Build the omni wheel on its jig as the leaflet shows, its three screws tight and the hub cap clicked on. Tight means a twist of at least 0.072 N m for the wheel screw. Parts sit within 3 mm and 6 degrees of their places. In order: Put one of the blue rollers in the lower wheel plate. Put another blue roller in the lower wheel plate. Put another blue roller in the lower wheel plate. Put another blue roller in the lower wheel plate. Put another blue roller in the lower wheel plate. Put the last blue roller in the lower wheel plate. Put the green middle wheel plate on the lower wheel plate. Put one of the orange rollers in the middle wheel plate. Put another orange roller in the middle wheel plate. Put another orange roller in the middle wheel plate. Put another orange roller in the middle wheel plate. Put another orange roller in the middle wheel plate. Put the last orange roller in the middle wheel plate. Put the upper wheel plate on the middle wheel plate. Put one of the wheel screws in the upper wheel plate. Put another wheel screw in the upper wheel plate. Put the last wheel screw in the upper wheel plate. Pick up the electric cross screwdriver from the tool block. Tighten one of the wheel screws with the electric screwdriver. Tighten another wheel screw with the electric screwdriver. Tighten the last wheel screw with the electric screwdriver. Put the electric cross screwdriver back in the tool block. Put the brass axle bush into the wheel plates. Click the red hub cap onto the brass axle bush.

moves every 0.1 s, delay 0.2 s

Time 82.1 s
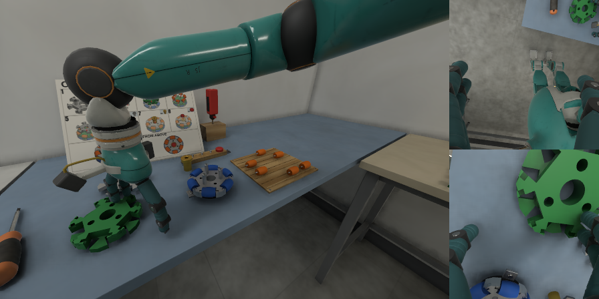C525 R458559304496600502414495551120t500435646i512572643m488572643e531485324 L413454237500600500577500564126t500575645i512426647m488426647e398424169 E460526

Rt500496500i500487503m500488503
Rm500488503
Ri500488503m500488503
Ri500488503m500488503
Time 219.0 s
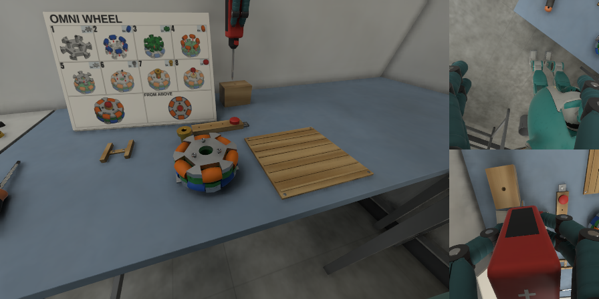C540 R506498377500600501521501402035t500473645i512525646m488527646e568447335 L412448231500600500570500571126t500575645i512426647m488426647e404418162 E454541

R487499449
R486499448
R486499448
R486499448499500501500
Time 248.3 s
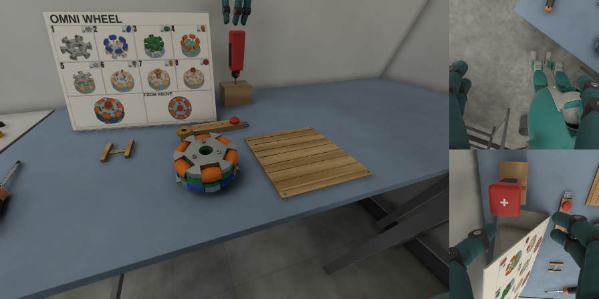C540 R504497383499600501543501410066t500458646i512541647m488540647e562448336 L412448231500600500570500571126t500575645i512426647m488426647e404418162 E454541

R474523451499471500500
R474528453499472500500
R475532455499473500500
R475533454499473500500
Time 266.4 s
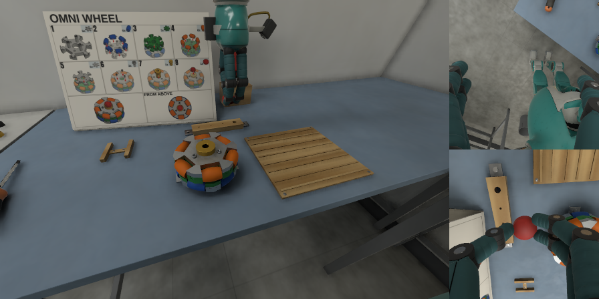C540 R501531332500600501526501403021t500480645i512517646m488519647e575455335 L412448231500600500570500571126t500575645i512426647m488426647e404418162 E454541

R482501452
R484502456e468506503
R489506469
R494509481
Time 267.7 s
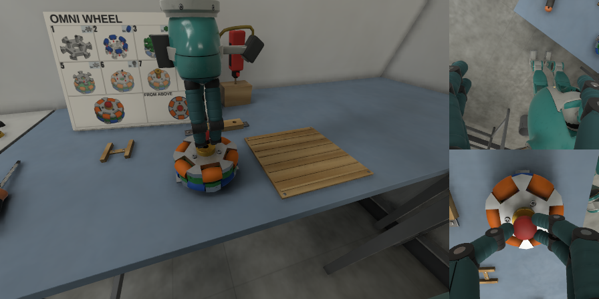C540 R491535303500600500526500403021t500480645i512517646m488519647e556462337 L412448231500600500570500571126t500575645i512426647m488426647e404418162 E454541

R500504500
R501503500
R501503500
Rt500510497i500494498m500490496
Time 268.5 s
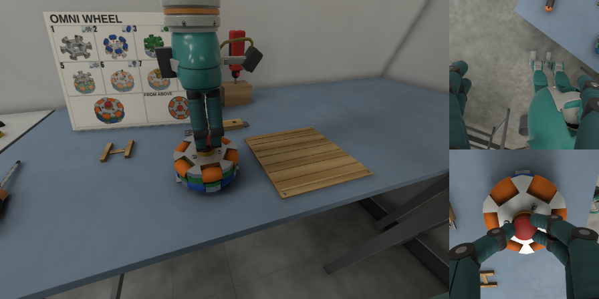C540 R491538303500600500526500403016t500482645i512515645m488516646e556464337 L412448231500600500570500571126t500575645i512426647m488426647e404418162 E454541

Rt500499500i500501500m500501500
Rt500499500i500502500m500502500
Rt500498499i500503499m500502499
Rt500498499i500503499m500502499
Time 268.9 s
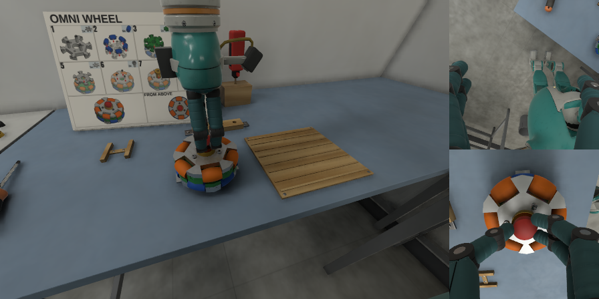C540 R491538303500600500526500403021t500479645i512516646m488519647e555464337 L412448231500600500570500571126t500575645i512426647m488426647e404418162 E454541

hold
Rm500501500
R500495500i500503501m500502501
R500486500t500499501
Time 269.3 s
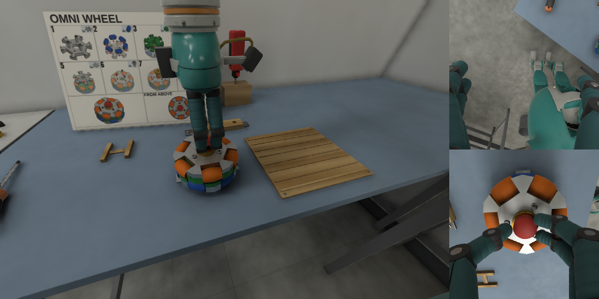C540 R491538303500600500526500403026t500477644i512520645m488521646e556464337 L412448231500600500570500571126t500575645i512426647m488426647e404418162 E454541

R500481499i500503501
R499482499t500499501m500501500
R499487499
hold
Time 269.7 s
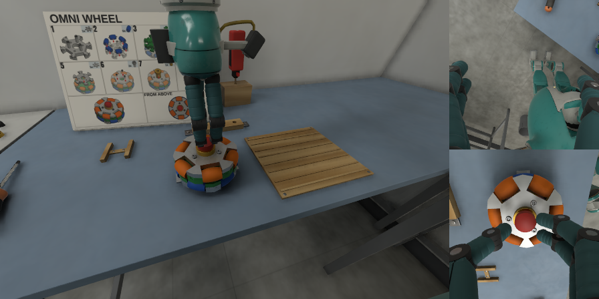C540 R491533303500600500526500403030t500476645i512522646m488523647e556461337 L412448231500600500570500571126t500575645i512426647m488426647e404418162 E454541

R500499500
hold
hold
R500502500t500505500i500496500m500495500
R500503500
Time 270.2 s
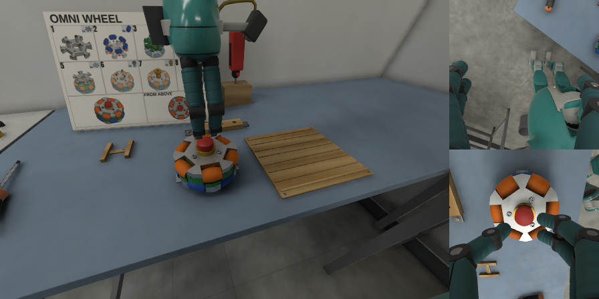C540 R491530303500600500526500403031t500475645i512523646m488524647e556459337 L412448231500600500570500571126t500575645i512426647m488426647e404418162 E454541

R500504500t500505500i500496500m500495500
R500504500t500505500i500496500m500495500
R500503500t500505500i500496500m500495500
R500503500t500505500i500496500m500495500
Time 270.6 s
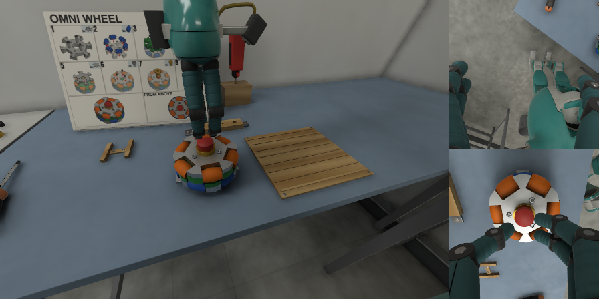C540 R491531303500600500526500403022t500480645i512520646m488519647e556460337 L412448231500600500570500571126t500575645i512426647m488426647e404418162 E454541

R500504500t500505500i500496500m500495500
R500504499t500505500i500496500m500495500
R500503500t500505500i500496500m500495500
R500502500t500505500i500496500m500494500
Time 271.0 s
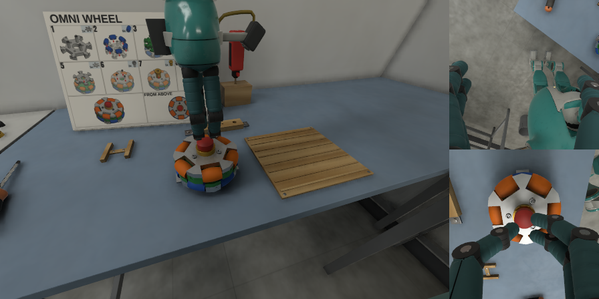C540 R491532303500600500526500403011t500486645i512515646m488514647e556461337 L412448231500600500570500571126t500575645i512426647m488426647e404418162 E454541

R500503500t500505500i500496500m500494500
R500503500t500504500i500496500m500495500
R500503500i500496500
R500503500i500496500
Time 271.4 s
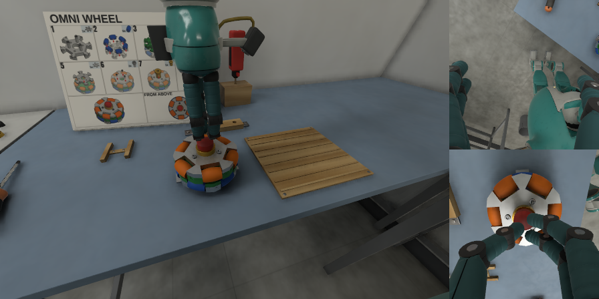C540 R491533303500600500526500403000t500492645i512511646m488507647e556462337 L412448231500600500570500571126t500575645i512426647m488426647e404418162 E454541

R500504500i500495500
R500505500t500508496i500495498m500493497
R500505500t500518490i500488494m500485493
R500505500t500526483i500482489m500479488
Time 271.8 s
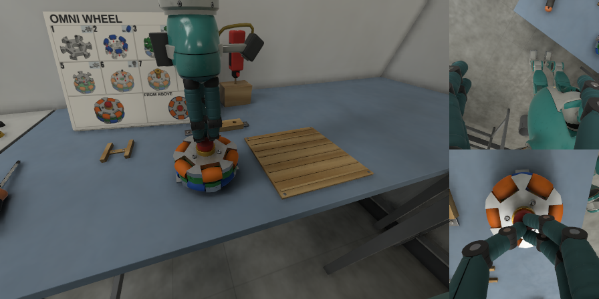C540 R491535303500600500526500403000t500494646i512506647m488505647e555463337 L412448231500600500570500571126t500575645i512426647m488426647e404418162 E454541

R500506501t500529479i500478487m500476485
R500507502
R500507502t500524482i500481489m500479487
R500507501t500520485m500483490
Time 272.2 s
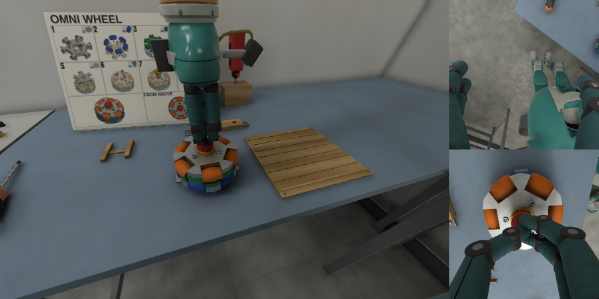C540 R491536302500600500526500403000t500502642i512502644m488500644e555463338 L412448231500600500570500571126t500575645i512426647m488426647e404418162 E454541

hold
Ri500485492
R501503501
R501499501
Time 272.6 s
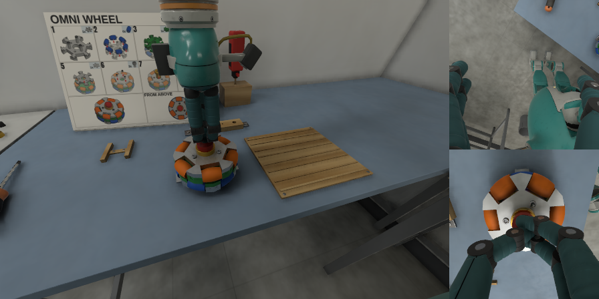C540 R491537303500600500526500403000t500505640i512499642m488495642e555464338 L412448231500600500570500571126t500575645i512426647m488426647e404418162 E454541

R501493501t500516489i500487494m500487493e501492500
R500487500t500513492i500490496m500490495
R500483500t500508496i500494498m500494498
R500484500t500499501i500501501m500501501
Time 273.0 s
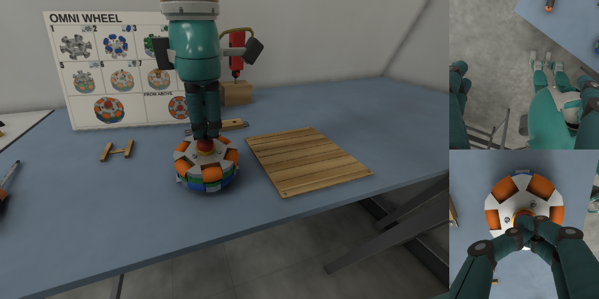C540 R491535303500600500526500403000t500505640i512499642m488496642e555462337 L412448231500600500570500571126t500575645i512426647m488426647e404418162 E454541

R499490500t500492504i500505503m500506503
Rt500491504i500506503m500508504
R500500500t500494503i500504502m500505503
Rt500495502i500502501m500504501
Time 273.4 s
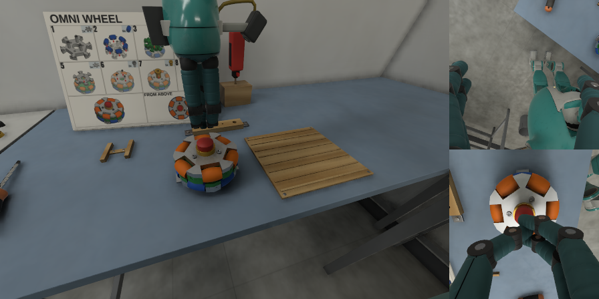C540 R491530303500600500526500403000t500502642i512501645m488498644e556459337 L412448231500600500570500571126t500575645i512426647m488426647e404418162 E454541

hold
Rt500496502m500503501
Rt500504498i500496498m500497499
Rt500505497i500495497m500496498
Rt500502499i500498498m500499499
Ri500498499m500499499
Rt500506496i500494497m500495497
Rt500509494i500492496m500493496
Ri500491496m500492496
Rt500511493i500490495m500491495
hold
Rt500509494i500492496m500493496
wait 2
Rt500510494i500491496m500492496
Ri500491495
Ri500492496m500493496
Rt500508496i500494497m500495498
Rt500508495m500495497
Rt500506497i500495498m500496498
Rt500503498i500497499m500498499
Rt500504498
Rt500503498m500499499
Rm500498499
hold
Rt500506497i500495497m500496498
Rt500506496
hold
Rt500507496i500494497m500495497
R500493500t500501498i500499499m500500499
R501483500t500481504i500517503m500519504
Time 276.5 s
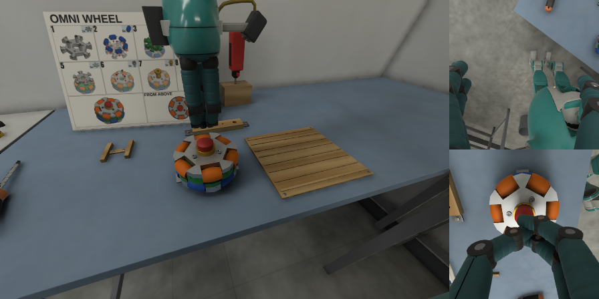C540 R491530303500600500526500403000t500503641i512500644m488497643e556459337 L412448231500600500570500571126t500575645i512426647m488426647e404418162 E454541

R505471499t500465505i500534503m500537504
R509461498t500460505i500539503m500543504
R514458497t500464503
R520462496t500482500i500515500
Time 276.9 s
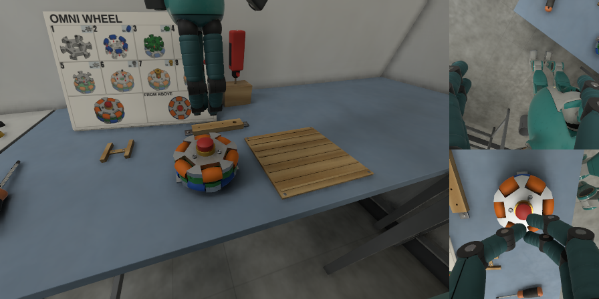C540 R492520302500600500526500403017t500484645i512519646m488516646e558455337 L412448231500600500570500571126t500575645i512426647m488426647e404418162 E454541

R520470496
R516480497
R510489498
hold
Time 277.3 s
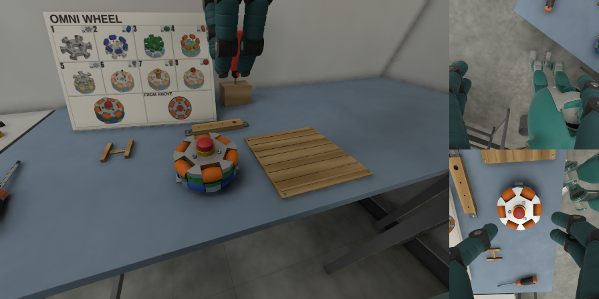C540 R500505301500600500526501403065t500458646i512541647m488540647e566446335 L412448231500600500570500571126t500575645i512426647m488426647e404418162 E454541

hold
hold
hold
hold
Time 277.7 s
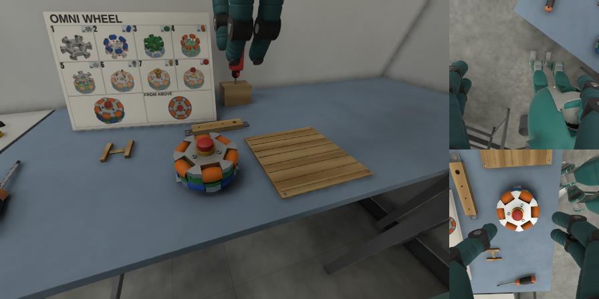C540 R502503300500600500526500403066t500458646i512541647m488541647e568444334 L412448231500600500570500571126t500575645i512426647m488426647e404418162 E454541

hold
hold
hold
hold
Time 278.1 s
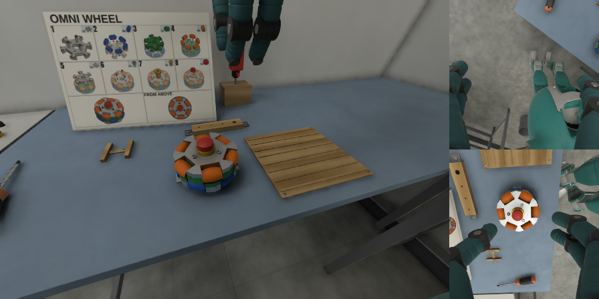C540 R502503300500600500526500403066t500458646i512541647m488541647e568445334 L412448231500600500570500571126t500575645i512426647m488426647e404418162 E454541

hold
hold
hold
hold
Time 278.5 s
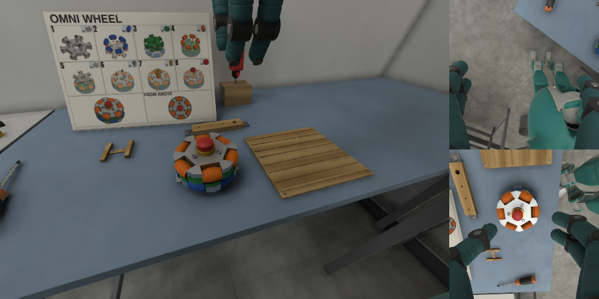C540 R502503300500600500526500403066t500458646i512541647m488541647e568445334 L412448231500600500570500571126t500575645i512426647m488426647e404418162 E454541

done
